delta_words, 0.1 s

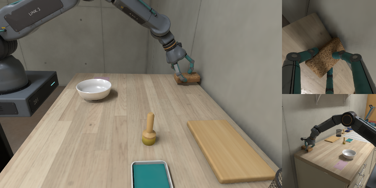R 229 268 751, 58 81 2, 44 -29 -85, 50, tips 0 -40 146, 15 9 141, -34 23 147. Camera 1226, 2 46 89, 100 -5 0

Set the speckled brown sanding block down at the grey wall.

R right 8 down 17 away 6 tipaway 0 close 15t500508498i500500500m508491498
